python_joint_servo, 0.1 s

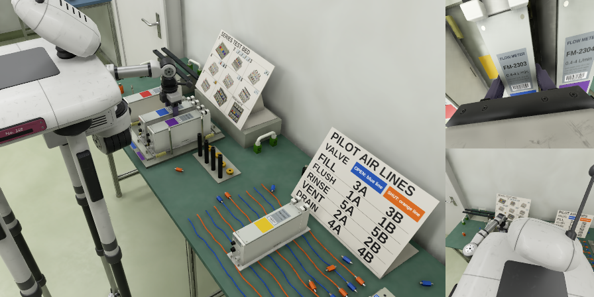R joints -97 93 88 117 86 90 -20, 582 268 101, 0 0 -100, -1 -100 0, 58. Torso joints 670. Base. Camera -15 -1045 1082, 42 64 -64, 84 -55 1
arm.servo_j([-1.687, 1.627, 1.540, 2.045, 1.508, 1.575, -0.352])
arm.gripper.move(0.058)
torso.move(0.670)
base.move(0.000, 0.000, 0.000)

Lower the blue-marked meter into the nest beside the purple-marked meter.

arm.servo_j([-1.688, 1.626, 1.539, 2.044, 1.506, 1.575, -0.350])
arm.gripper.move(0.072)
